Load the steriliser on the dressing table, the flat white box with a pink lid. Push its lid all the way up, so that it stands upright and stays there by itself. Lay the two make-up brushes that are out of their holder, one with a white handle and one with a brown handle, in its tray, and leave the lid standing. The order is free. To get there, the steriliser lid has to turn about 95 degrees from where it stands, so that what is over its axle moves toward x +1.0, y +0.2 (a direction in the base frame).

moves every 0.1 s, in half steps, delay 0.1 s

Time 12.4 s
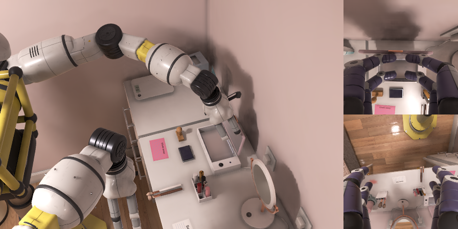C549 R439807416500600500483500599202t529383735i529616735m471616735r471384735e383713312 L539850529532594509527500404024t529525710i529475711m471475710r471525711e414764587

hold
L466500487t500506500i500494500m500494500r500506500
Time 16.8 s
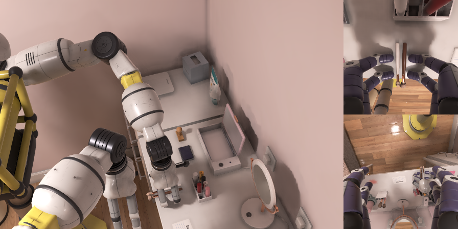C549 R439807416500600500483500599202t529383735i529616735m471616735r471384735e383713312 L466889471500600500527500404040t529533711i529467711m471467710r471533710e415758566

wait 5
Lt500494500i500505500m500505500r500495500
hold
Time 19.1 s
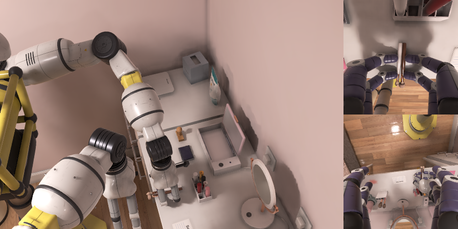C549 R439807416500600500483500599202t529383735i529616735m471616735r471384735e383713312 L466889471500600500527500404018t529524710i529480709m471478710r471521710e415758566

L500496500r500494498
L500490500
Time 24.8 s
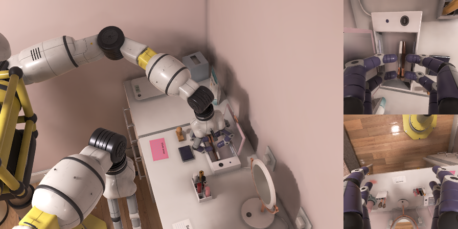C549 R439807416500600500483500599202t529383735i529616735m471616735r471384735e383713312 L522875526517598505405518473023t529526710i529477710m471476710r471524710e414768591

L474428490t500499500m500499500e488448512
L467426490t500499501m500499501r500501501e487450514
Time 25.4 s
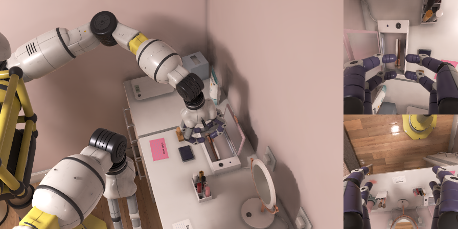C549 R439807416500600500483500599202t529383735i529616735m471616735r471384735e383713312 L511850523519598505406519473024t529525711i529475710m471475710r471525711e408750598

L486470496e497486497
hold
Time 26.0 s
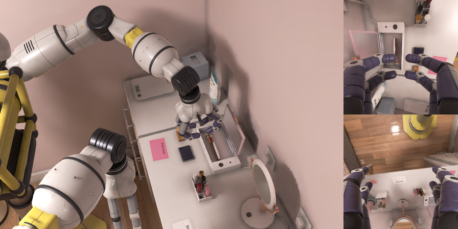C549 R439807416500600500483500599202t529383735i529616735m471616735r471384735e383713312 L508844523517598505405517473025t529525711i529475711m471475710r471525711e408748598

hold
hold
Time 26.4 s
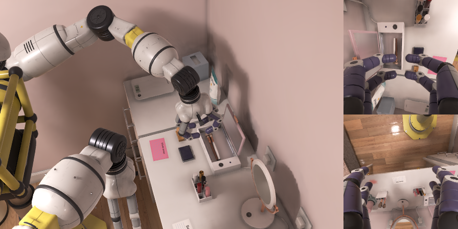C549 R439807416500600500483500599202t529383735i529616735m471616735r471384735e383713312 L508844523517598505405517473025t529525711i529475711m471475710r471525711e408748598

hold
hold
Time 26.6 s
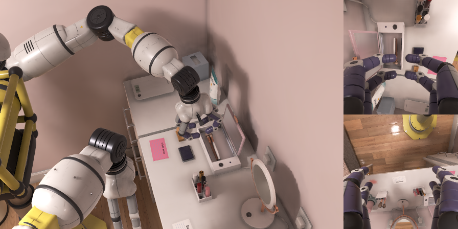C549 R439807416500600500483500599202t529383735i529616735m471616735r471384735e383713312 L508844523517598505405517473025t529525711i529475711m471475710r471525711e408748598

hold
hold
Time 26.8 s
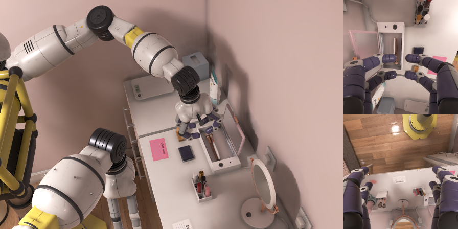C549 R439807416500600500483500599202t529383735i529616735m471616735r471384735e383713312 L508844523517598505405517473025t529525711i529475711m471475710r471525711e408748598

done
